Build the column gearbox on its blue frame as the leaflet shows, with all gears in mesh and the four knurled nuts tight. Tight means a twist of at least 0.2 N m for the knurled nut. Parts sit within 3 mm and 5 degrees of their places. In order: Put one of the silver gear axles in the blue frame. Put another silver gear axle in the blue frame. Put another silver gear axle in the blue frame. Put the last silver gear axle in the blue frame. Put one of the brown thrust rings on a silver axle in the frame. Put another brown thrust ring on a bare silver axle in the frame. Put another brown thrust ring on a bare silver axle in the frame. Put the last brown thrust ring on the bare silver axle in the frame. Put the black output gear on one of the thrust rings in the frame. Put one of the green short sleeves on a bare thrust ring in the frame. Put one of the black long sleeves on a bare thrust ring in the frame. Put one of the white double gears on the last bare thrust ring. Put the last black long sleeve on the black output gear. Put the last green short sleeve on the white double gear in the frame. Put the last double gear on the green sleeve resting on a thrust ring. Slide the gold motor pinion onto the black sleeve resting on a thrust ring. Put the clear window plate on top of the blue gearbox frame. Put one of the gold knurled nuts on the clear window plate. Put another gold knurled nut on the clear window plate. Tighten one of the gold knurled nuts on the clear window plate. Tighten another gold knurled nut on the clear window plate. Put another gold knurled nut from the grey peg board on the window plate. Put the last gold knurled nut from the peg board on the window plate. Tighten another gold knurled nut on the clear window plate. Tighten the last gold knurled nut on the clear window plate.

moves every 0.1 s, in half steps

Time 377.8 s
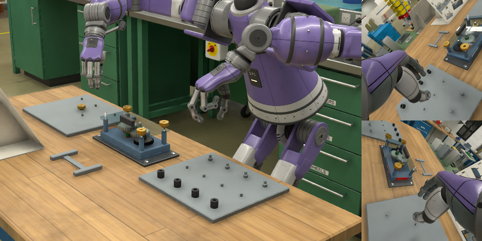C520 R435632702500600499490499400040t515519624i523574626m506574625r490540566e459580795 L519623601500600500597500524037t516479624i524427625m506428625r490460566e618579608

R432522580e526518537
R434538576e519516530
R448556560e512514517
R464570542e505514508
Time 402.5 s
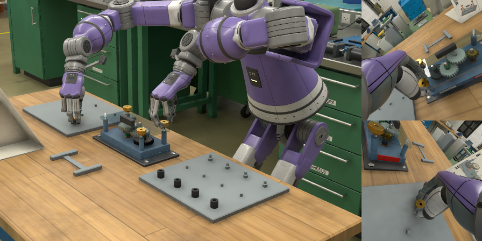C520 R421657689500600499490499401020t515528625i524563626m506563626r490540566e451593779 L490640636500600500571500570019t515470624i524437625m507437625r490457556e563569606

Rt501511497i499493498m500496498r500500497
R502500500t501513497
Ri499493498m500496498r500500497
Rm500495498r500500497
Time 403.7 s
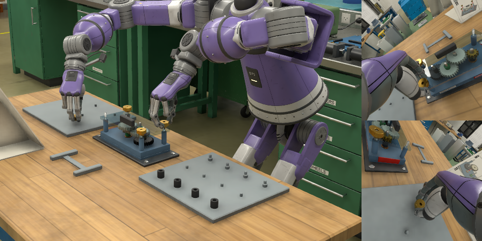C520 R422654689500600499491499400019t515528624i524561626m507562625r490541557e451592779 L490640636500600500571500570019t515470624i524437625m507437625r490457556e563569606

R504440496500492500500r500501499e500476504
R509424489500484500500e497470494
R516412480500474500500
R529420467500468500500t501512497r499501499
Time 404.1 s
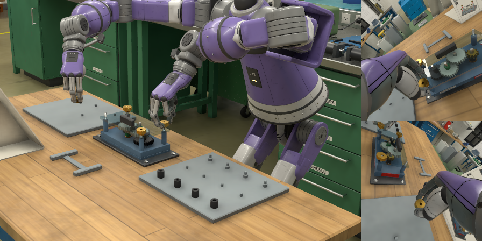C520 R424637686500600499505499400018t515528624i524561626m507562625r490542556e450587778 L490640636500600500571500570019t515470624i524437625m507436625r490457556e563569606

R541434451500466500500t501513497
R552458438502464500500t501514497i498493498m499494498
R560476427502464500500e486486427
R566492422500464500500i498492498
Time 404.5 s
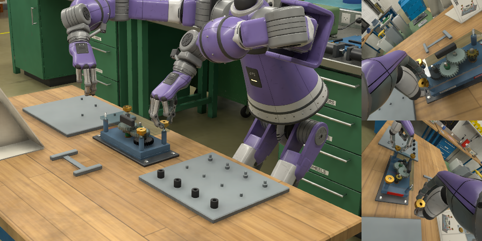C520 R436629672500600500531500405018t515529625i524562626m506562625r489543555e447584766 L490640636500600500571500570019t515471624i524437625m507437625r490457556e563569606

R562502427500466500500
R555510436500466498500 Lt502492498m499504499
R544514447498468498500
R527516469498478500500t501514496
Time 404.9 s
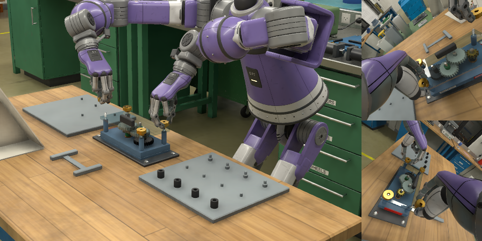C520 R446631660501600499551499414018t515529625i524562626m506562625r489543555e446586751 L490640636500600500571500570019t516471624i524437625m506437625r490457556e563569606

R514516484500486500500t501515495i499491497m500494497
Rm500493497
hold
hold
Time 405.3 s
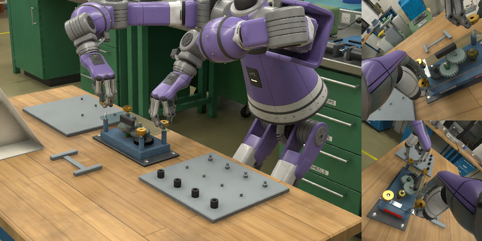C520 R448633658501600499557499418018t515529624i524561626m506562625r489543555e447587748 L490640636500600500572500570019t516471624i524437625m506437625r490457556e563569606

R500500500
R500504500
R500508500e500496500
R500510500
R500510500
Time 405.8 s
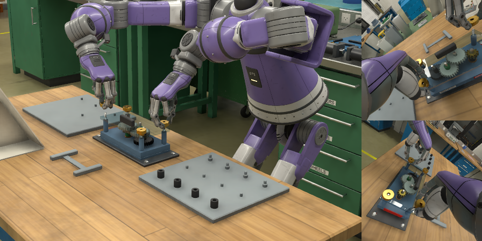C520 R447634658501600499556499417018t515529624i524561626m506562625r489543555e447587748 L490640636500600500571500570019t516471624i524437625m506437625r490457556e563569606

R500510502
R500508502 Lt500492498
R500508500502500500500
R502510500
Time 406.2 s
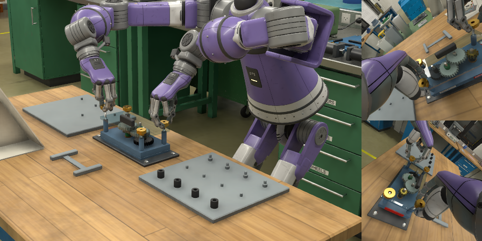C520 R447636658501600499556499417018t515529624i524561626m506562625r489543555e447588748 L490640636500600500571500570019t516470624i524437625m506437625r490457556e563569606

R502510500
R500508500
R498508500
R500508500
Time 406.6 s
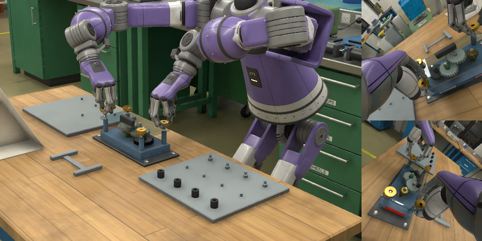C520 R448638658501600500556500417018t515529624i524561626m506562625r489543555e447589748 L490640636500600500571500570019t515470624i524437625m506437625r490457556e563569606

R500508500
R500506500
hold
hold
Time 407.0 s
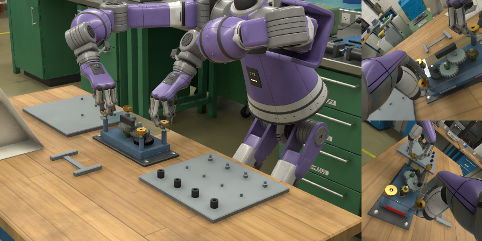C520 R448640658501600500556500417018t515529624i525561626m506562625r489543555e447590748 L490640636500600500571500570019t515470624i524437625m506437625r490457556e563569606

hold
R500500498500520502500t503519495i498490497m500492497 L500500500500520500500t500489497i499507498
R500500498500544502500t503520494i498489496 L500500500500544500500m500505498
R500500500500562502500e498472538 L502500500500564500500t500488497i499508498
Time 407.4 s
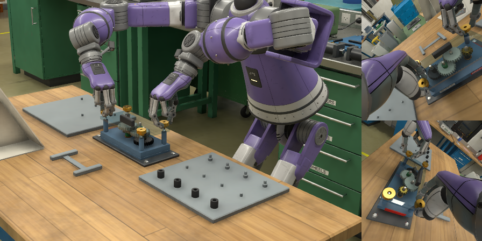C520 R448640658500600500543500410017t515529625i525561626m506562625r489543555e446588751 L490640636501600500582500558019t515470624i524437625m506437625r490457556e567570605

R500500500500574502500 L500500500500574500500t501487496m500506498e561504487
R500500500498578500500t502520494 L502500500500578502500t501485496i498509497m500507498
R500500500498576500500e501482512 L502502500500576500500t501484495i498510497m500508497e538490498
R500502500500574500500 L502502500502574500500t501483495
